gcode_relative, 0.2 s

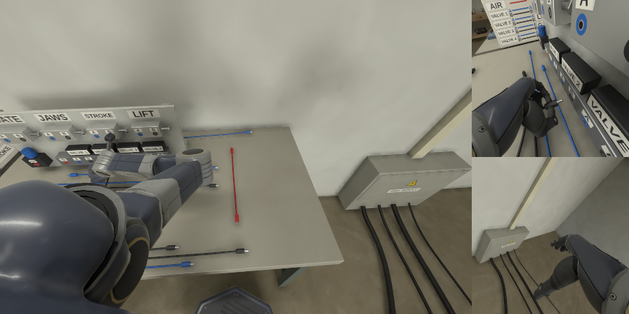R 511 -478 1225, 28 -20 -94, 77 -53 34, 96, tips 15 -12 123, 21 106 124, 4 106 125, -13 107 122, -28 104 102. L 316 704 895, 42 23 -88, 49 -87 0, 2, tips 18 -34 106, 19 -58 108, 6 -46 62, -10 -43 55, -22 -42 50. Base. Head 25 48. Camera 105 33 1513, 61 28 -74, 42 -91 0

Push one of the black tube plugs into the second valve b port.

T2 G91 G1 X6.9 Y5.4 Z-1.1 A0.0 B0.0 C0.0 S0.0
